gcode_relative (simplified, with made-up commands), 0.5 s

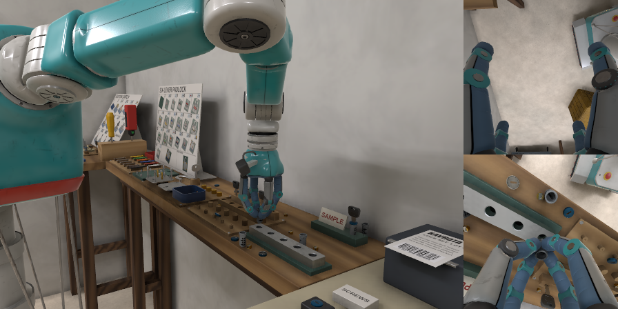R 347 -439 51, 0 2 -100, 52 85 2, 7, tips 0 -9 123, 10 0 123, 0 12 123, -10 0 123. L 269 502 238, 0 0 -100, 42 -91 0, 126, tips 0 73 123, 73 0 123, 0 -73 123, -73 0 123. Base. Camera -240 -864 294, 75 64 -18, 65 -76 0

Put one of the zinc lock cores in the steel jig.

T1 G91 G1 X-0.1 Y2.1 Z-3.9 A-0.4 B-0.3 C0.0 S0.0
